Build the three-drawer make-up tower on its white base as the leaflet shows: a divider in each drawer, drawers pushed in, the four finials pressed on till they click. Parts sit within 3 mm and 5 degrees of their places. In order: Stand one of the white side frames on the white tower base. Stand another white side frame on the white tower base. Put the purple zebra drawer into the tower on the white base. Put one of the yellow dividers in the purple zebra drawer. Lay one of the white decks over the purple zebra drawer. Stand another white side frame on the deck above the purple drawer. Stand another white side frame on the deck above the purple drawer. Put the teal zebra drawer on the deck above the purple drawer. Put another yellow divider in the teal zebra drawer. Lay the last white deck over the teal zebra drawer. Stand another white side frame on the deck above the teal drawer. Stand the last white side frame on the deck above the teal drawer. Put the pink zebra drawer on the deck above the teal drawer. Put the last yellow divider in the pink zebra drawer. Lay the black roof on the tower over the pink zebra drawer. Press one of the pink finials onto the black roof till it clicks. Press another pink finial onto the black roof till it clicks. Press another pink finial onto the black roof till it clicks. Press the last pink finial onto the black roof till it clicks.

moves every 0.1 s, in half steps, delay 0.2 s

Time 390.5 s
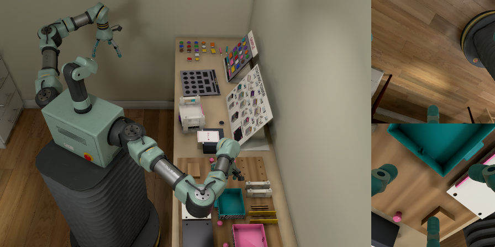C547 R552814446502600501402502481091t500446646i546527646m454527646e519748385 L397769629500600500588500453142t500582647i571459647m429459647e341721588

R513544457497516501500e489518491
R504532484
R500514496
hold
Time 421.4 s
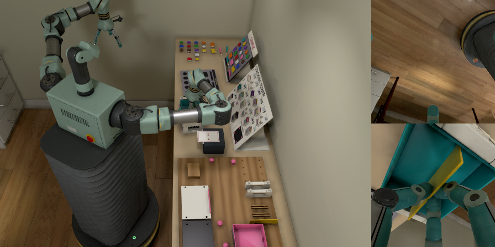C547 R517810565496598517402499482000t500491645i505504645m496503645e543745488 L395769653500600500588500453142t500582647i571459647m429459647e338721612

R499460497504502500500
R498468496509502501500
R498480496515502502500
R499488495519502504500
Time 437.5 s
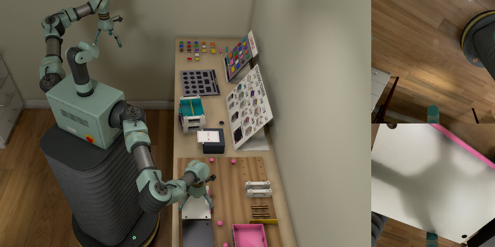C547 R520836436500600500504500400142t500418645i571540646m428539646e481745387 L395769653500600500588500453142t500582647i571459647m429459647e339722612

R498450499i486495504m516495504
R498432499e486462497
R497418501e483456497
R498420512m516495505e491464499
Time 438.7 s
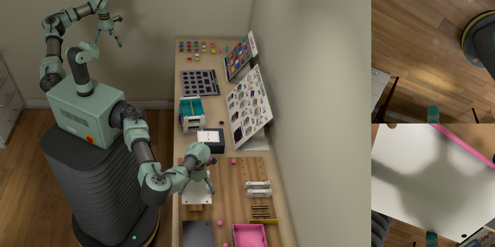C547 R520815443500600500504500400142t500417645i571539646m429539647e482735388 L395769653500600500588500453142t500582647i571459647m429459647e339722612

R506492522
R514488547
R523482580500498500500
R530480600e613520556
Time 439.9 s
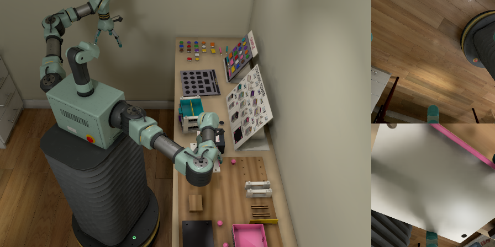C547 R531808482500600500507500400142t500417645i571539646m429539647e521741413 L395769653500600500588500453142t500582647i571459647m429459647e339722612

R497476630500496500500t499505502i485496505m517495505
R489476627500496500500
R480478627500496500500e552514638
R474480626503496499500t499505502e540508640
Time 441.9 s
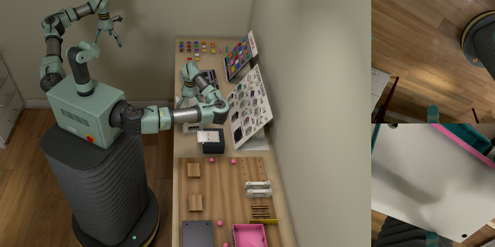C547 R512804560500600501516501401142t500418646i571539646m429539647e542750495 L394769653500600500588500453142t500582647i571459647m429459647e338722612

R514504529t499504502
R518506540t499505502
R519506543t499505501
R515508534t499504501
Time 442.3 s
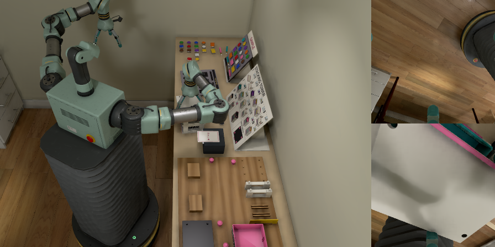C547 R513805562499600500516501401142t500417646i571539646m429539647e541751497 L394769653500600500588500453142t500582647i571459647m429459647e338722612

R509508521t499504501
R504510509t499504501
R501512503t499504501
R500512500t499504501
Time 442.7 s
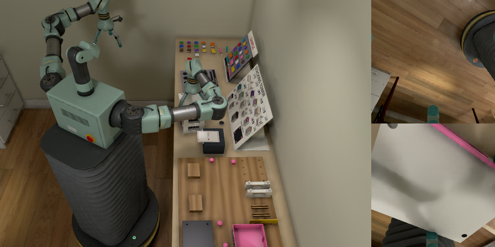C547 R516807569499600500516500401142t500418645i571539646m429539647e540751502 L395769653500600500588500453142t500582647i571459647m429459647e338722612

R499512497t499504502
R499508497t499504502
Rt499504502
Rt499504501
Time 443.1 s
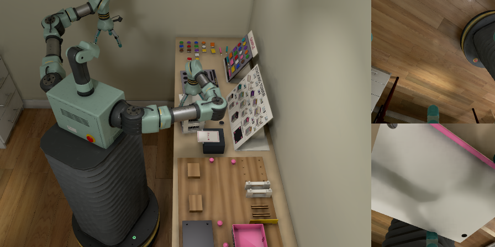C547 R516809569499600500517501401142t500417645i571539646m429539647e540752502 L394769653500600500588500453142t500582647i571459647m429459647e338722612

Rt499504501
Rt499504501
Rt499504501
R498502499t499504501
R499506497t499504501
R498510496t499504501
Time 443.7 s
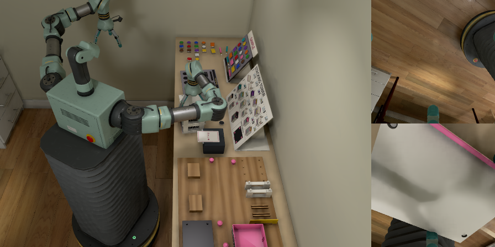C547 R516810569499600500517501401142t500417645i571539646m429539647e540753502 L394769653500600500588500453142t500582647i571459647m429459647e338722612

R498510496t499504502i483495505
Rt499504502
R498502499t499504502m519495505
Rt498504501
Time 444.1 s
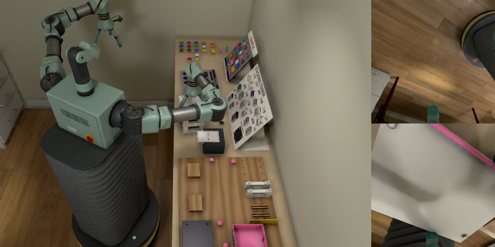C547 R516812569499600500516501401142t500417645i571539646m429539647e540754502 L394769653500600500588500453142t500582647i571459647m429459647e338722612

Rt498504501m518495505
R499498497t498504501
Rt498504501
Rt498504501
R499498497t498504501
Rt498503501
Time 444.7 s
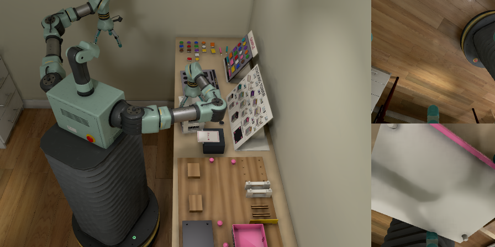C547 R516813569499600500517500401142t500418645i571539646m429539647e539754502 L394769653500600500588500453142t500582647i571459647m429459647e338722612

Rt498504501m518496505
R499498497t498504502
Rt498504502
Rt498504502
Rt498504501
Rt499502501i492498503m509498503
R499498497t500500499i500500501m500500501
R499496497t500498500i501501500m499501499
Rt500497499i502501499m498501498
R499492497t500496499i502501499m498502498
R499486497t500493496i505504496m494505495
R498474499t500493496i506505495m493506495
R498464499m495504496
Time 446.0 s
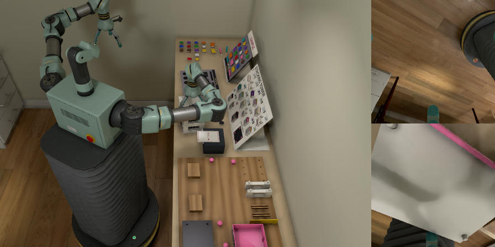C547 R516812569499600500516500401142t500414644i574541645m426540645e540754502 L394769653500600500588500453142t500582647i571459647m429459647e338722612

R502448497t500498499
R507434488
R513432477i500501500
R518446469
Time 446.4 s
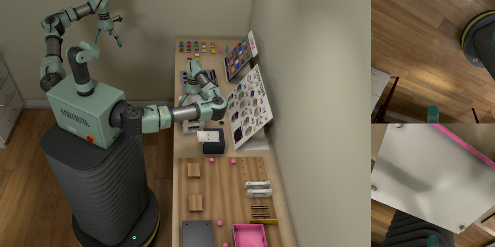C547 R516807569499600500516501401142t500407641i580545641m420545641e540751502 L394769653500600500588500453142t500582647i571459647m429459647e338722612

R518466469
hold
R505494491
hold
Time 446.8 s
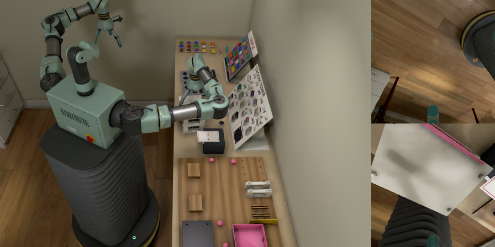C547 R519797565499600501517501401142t500407641i580546641m420545640e541745497 L394769653500600500588500453142t500582647i571459647m429459647e338722612

hold
hold
hold
R513500477t500506503i495497503m503499502
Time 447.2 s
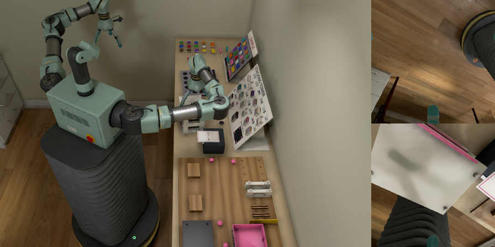C547 R520797564499600500516501401142t500407641i580546641m420545640e541745496 L394769653500600500588500453142t500582647i571459647m429459647e338722612

R529504454500502500500t500514506i489493506m510495506
R549510427i489494505
R560514408502504501500i491495503m509495504
R569516396i491495502m508496502
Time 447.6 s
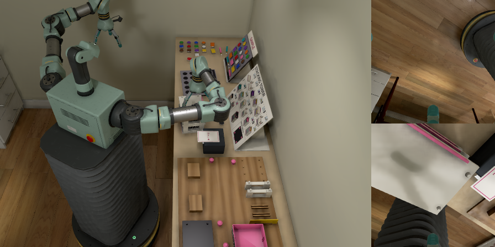C547 R523798560500600500516500401142t500416645i574542644m425543643e542745493 L394769653500600500588500453142t500582647i571459647m429459647e338722612

R572516391503504499500t500502500i488493501m513493501
R572516391503504499500t500504500i489493501m511494501
R572516391t500507500i490494500m510494500
R572516391502504501500t500510500i490494500m510494500
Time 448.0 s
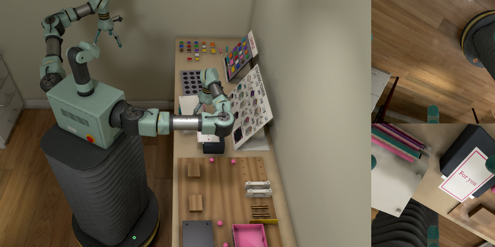C547 R535801542499600502514502401131t500422647i561535647m438536647e544746474 L395769653500600500588500453142t500582647i571459647m429459647e338722612

R572514391t500510500i490495500m510494500
R572514391503504499500t500509500i490495500m510494500
R572514391503504499500t500508500i490494500m510494500
R573516389t500508500i490494500m510494500
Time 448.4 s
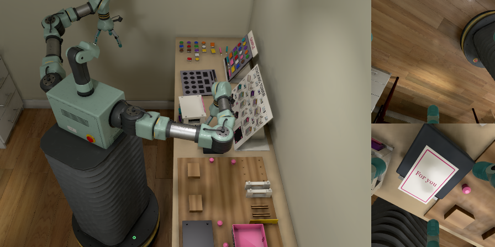C547 R548804523499600503512503401105t500434647i549528647m449529647e542746453 L395769653500600500588500453142t500582647i571459647m429459647e338722612

R572516391503504499500t500509500i490494500m510494500
R572516391t500510500i490494500m510494500
R572514391501504498500t500510500i489494500m510494500
R572514391501504498500t500509500i489494500m511494500
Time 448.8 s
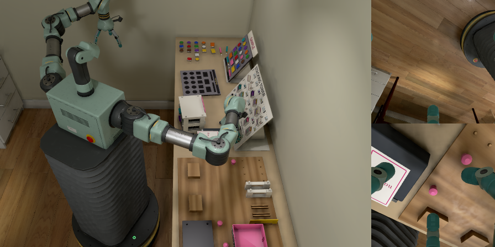C547 R562807504499600505510505401081t500444647i538522647m461522647e536745437 L395769653500600500588500453142t500582647i571459647m429459647e338722612

R572514391503504499500t500511500i490494500m511494500
R572516391503504499500t500512500i495497500m505497500
R572514391503504499500t500512500i496498500m505497500
R572514391t500513500
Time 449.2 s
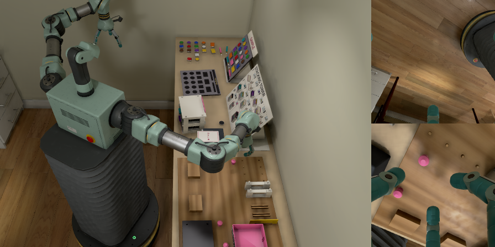C547 R575810485499600506507506400054t500457647i526515647m473516647e531743427 L395769653500600500588500453142t500582647i571459647m429459647e338722612

R571516393501504498500t500502499i496498499m504498499e499508497 Le506498501
R565520399501504498500t500505498i492495497m509495497
R559524409503504499500t500502499i499499499m501499499
R542534434t500507499i496497498m505497498
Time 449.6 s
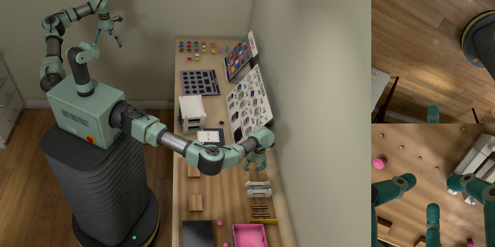C547 R588814466499600508505508400041t500468647i523513647m477513646e529743424 L395769653500600500588500453142t500582647i571459647m429459647e338722612

R526538459t500509498i493496497m507496497
R510528483t500500501i503502501m497502501
Rt500499501
Rt500497502i507504503m493504503
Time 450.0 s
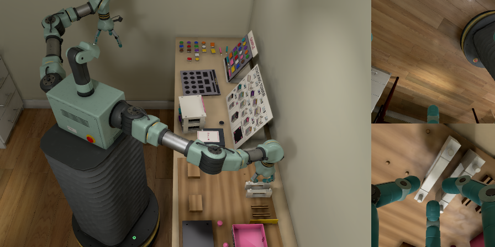C547 R596820455499600509504509400025t500476645i516509644m484509644e531745427 L395769653500600500588500453142t500582647i571459647m429459647e338722612

R496498500
hold
R497500498
R496514500
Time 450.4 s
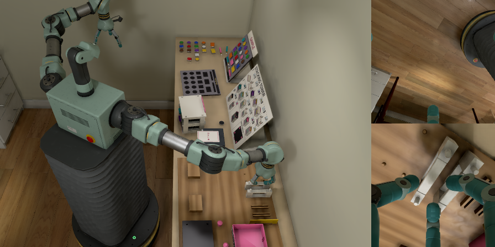C547 R596821455499600509504509400037t500473647i523513647m477513647e531745427 L395769653500600500588500453142t500582647i571459647m429459647e338722612

R495528501
R495536501499502497500
R497532501
R498528499
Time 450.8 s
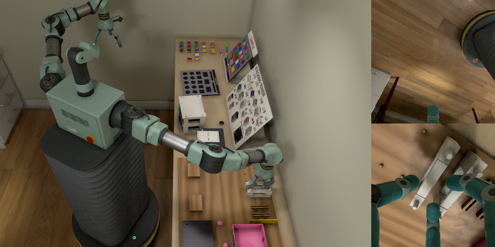C547 R595825455499600508504508400037t500473647i523513647m477513647e532745427 L395769653500600500588500453142t500582647i571459647m429459647e338722612

R498524499500500500500
R497516498
hold
hold
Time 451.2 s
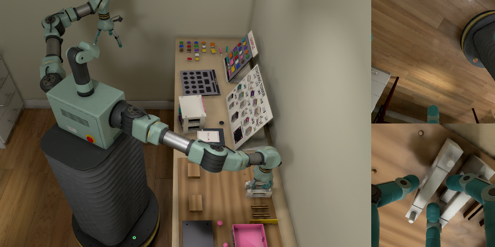C547 R595831455500600508503508400037t500473647i523513647m477513647e532746429 L395769653500600500588500453142t500582647i571459647m429459647e338722612

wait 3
R497496501
R496494502
hold
hold
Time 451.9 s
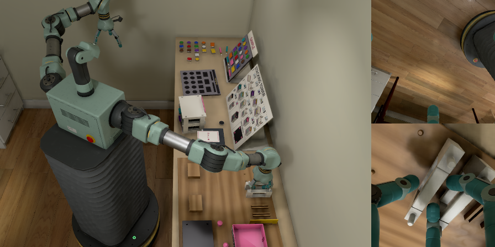C547 R595831455500600508503508400037t500473647i523513647m477513647e533746429 L395769653500600500588500453142t500582647i571459647m429459647e338722612

hold
Rt500504500i496498500m504498500
Rt500505500
Rt500505500i495497500m505497500
Rt500505500i495497500m505497500
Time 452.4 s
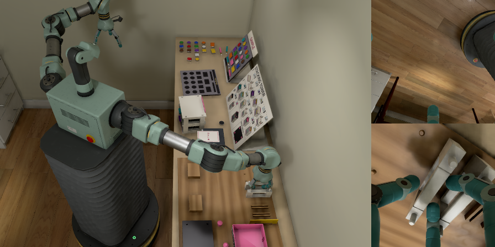C547 R595831455500600508503508400034t500475647i522512647m478513647e533746429 L395769653500600500588500453142t500582647i571459647m429459647e338722612

Rt500505500i495497500m504497500
Rt500505500i495497500m505497500
Rt500500499i499499500m505497500
R497486501t500499499m506497499
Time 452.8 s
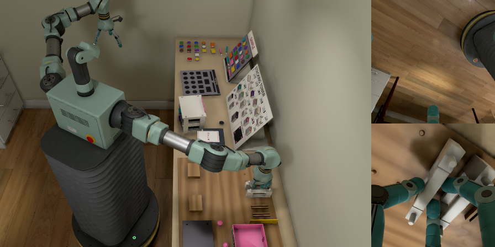C547 R595831455500600508503508400023t500480647i517510647m483510647e533746429 L395769653500600500588500453142t500582647i571459647m429459647e338722612

R497476501m506496499
R496458500m506496499
R497442498i498499499m501498499
R497420498t500513495i484491491m514491491
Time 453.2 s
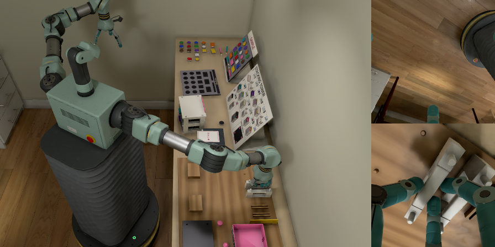C547 R595829455500600508503508400021t500478647i516509647m488508647e532746429 L395769653500600500588500453142t500582647i571459647m429459647e338722612

R496406500t500525487i471483479m527483478
R491408508t500532480i466480470m534479467
R483422518t500532479i475482477m528479472
R476448530i476482478m527479473e498502492
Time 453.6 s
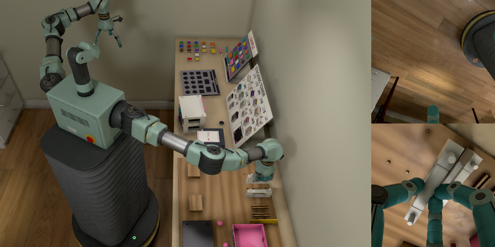C547 R595815455500600508503508400008t500480646i506506642m495506644e530744425 L395769653500600500588500453142t500582647i571459647m429459647e338722612

R474470533m526479474e498504496
R481486526t500531480i476481478m525478474
R489494512
hold
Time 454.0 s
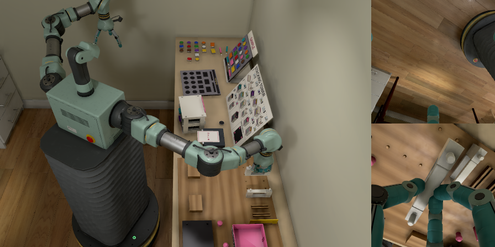C547 R591807460500600508503508400007t500481646i506506642m496506643e529743423 L395769653500600500588500453142t500582647i571459647m429459647e338722612

Ri477480479m525477474
hold
R494496503
R483492522m524477475
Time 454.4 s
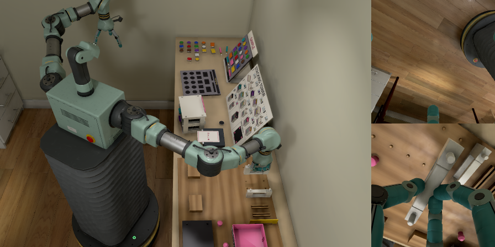C547 R591807461500600508503508400007t500481646i506505642m496506643e529743423 L395769653500600500588500453142t500582647i571459647m429459647e338722612

R469488547503498499500i478480480
R449482577
R435478597
R427474611501498498500t500532479i479480480m523476475
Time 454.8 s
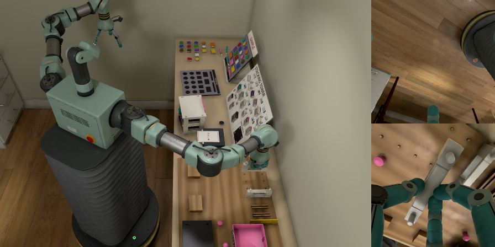C547 R588806466500600509504509400007t500480646i506505643m495506643e528743423 L395769653500600500588500453142t500582647i571459647m429459647e338722612

R424474616
R424474616503498499500
R423476615i480480481
R423474615503498499500m522475475
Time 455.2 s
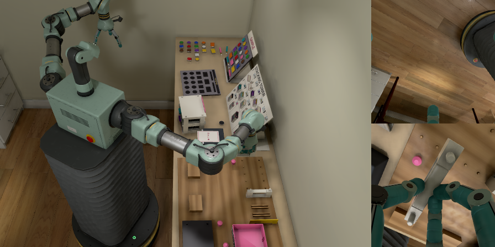C547 R576802486501600509505509401007t500480646i506505643m495506643e530742425 L395769653500600500588500453142t500582647i571459647m429459647e338722612

R423474615503496499500
R424474616t500533478i481480482m521475476
R424474616
R423474618503498499500
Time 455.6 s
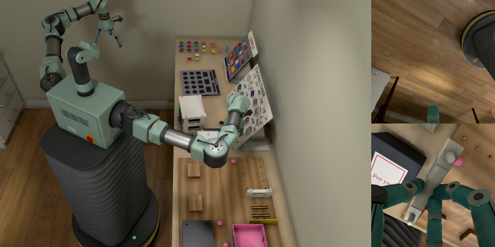C547 R562798506502599511506510401007t500480646i506505643m495505643e534743433 L395769653500600500588500453142t500582647i571459647m429459647e338721612

R424474616i483480483e532504601 Le506500501
R423476615503498499500
R424476616503498499500i483479483m520475477
R422480617
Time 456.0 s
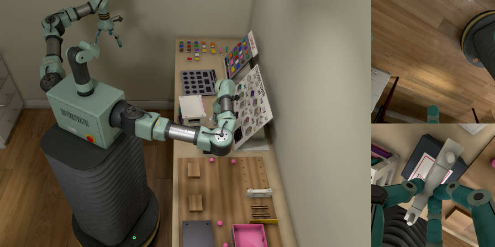C547 R549795527502599512508511401007t500480646i506505643m495505643e541745448 L395769653500600500588500453142t500582647i571459647m429459647e338721612

R423484618503496499500t500533477i484479484m520474477
R423488618
R424490616503498499500m519474478
R423492615503498499500
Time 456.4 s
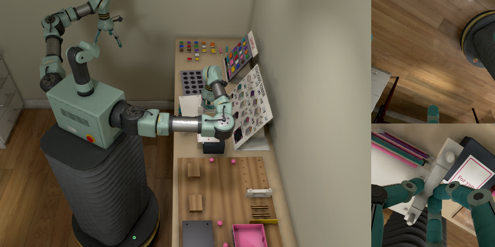C547 R536792548502599512509512401007t500480646i506505643m495505643e544745469 L395769653500600500588500453142t500582647i571459647m429459647e338721612

R423494615503498499500t500534477i485480485m518474478
R425494614503498499500
R429496607503498499500
R442506585503498499500t500535476i486480486m517474479
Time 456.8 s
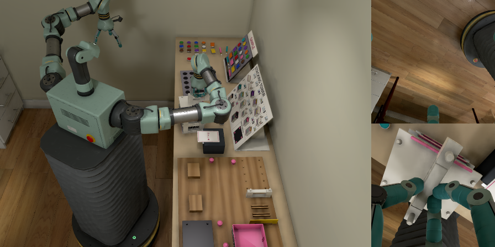C547 R523791569502599513510513401007t500479646i506504643m495504644e543745492 L395769653500600500588500453142t500582647i571459647m429459647e338721612

R460516558
R479516529
Ri487479486
hold
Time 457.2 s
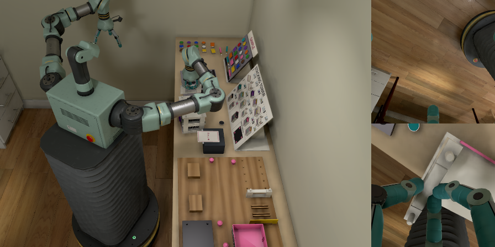C547 R513793584503599514511514402007t500479646i506504643m495504644e537746509 L394769654500600500588500453142t500582647i571459647m429459647e338721612

hold
hold
Ri488479487m516474480
hold
R502498497
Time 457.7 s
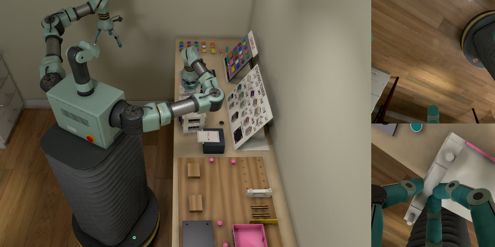C547 R513793584502599515511514402007t500479646i507504643m496504644e537747511 L394769653500600500588500453142t500582647i571459647m429459647e338721612

hold
hold
hold
R499508495498500496500
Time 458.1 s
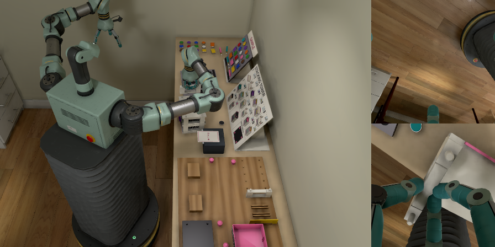C547 R513793584502599515511514402007t500479646i507504643m496504644e537747510 L394769653500600500588500453142t500582647i571459647m429459647e338721612

R499518495496502495500t500535474i489478486m516475480
R499522495496502495500
R499518497
R499516497
R498516496
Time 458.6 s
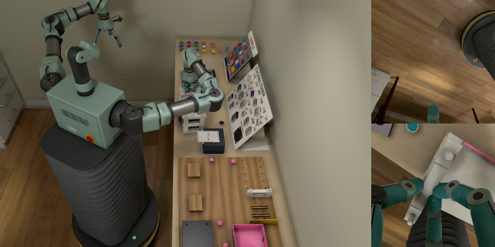C547 R513796584505599513511512401007t500479645i507504643m496504644e536747511 L394769653500600500588500453142t500582647i571459647m429459647e338721612

R499514497
R499512497
R501508498
hold
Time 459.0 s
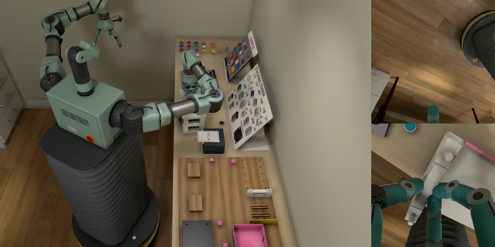C547 R513799584505599512511512401007t500479645i507504643m496504644e536749511 L394769653500600500588500453142t500582647i571459647m429459647e338721612

Rt500536475i489479488m515475481
hold
hold
R502490497
R502476497500500500500
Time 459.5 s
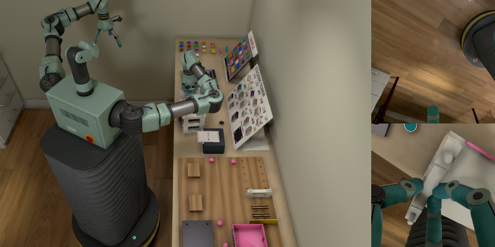C547 R513800584505599513511512401007t500479645i507504643m496504644e536750511 L394769653500600500588500453142t500582647i571459647m429459647e338721612

R501464498
R499460497
R499470497499502506500
R499482497496502511500
